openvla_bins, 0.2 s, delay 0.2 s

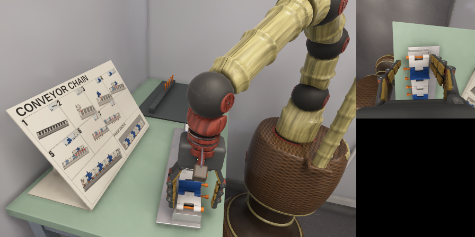R 37 197 508, -7 86 51, -99 -11 5, 90. Camera 485, 6 -86 -51

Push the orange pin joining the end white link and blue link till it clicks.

125 125 132 128 128 128 173
